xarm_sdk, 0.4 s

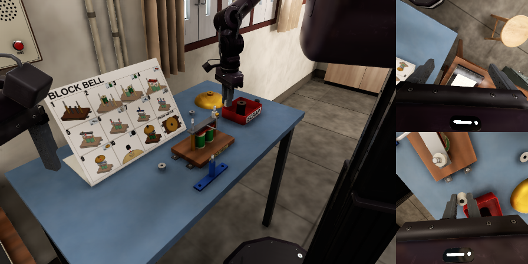R 326 -269 954, 0 0 -100, 71 -70 0, 19. L 450 440 1158, 0 0 -100, 0 100 0, 110. Base. Camera 180 572 1382, 25 -79 -56, -96 -29 0
right.set_servo_cartesian([326.4, -268.7, 954.0, 179.8, -0.2, 45.4])
right.set_gripper_position(143)
left.set_servo_cartesian([449.5, 440.0, 1158.3, -179.9, -0.1, -180.0])
left.set_gripper_position(850)
base.move(0.0, 0.0, 0.0)

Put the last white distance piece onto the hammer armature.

right.set_servo_cartesian([357.2, -195.3, 1008.1, 180.2, 0.3, 51.6])
right.set_gripper_position(80)
left.set_servo_cartesian([450.6, 440.7, 1157.7, -180.0, -0.1, -180.0])
